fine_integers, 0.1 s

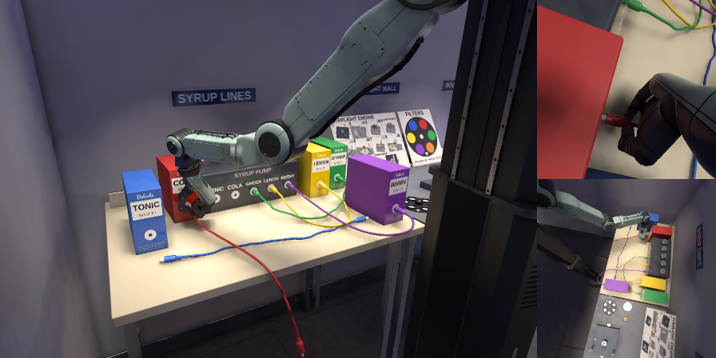R 503 -501 892, 47 -12 -87, -88 -4 -47, 0, tips 20 43 128, 25 64 131, 8 54 75, -14 52 67. Base. Camera 454 520 1364, -19 -92 -33, -98 21 -1
50318,-50109,89186,-19994,19852,-6350,0,1956,4332,12827,2513,6439,13131,828,5381,7527,-1420,5159,6723,0,0,0

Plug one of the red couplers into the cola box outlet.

50293,-50294,89388,-20028,20535,-7287,0,2509,6371,11727,2902,4442,11828,826,5372,7526,-1422,5150,6720,4,1,1
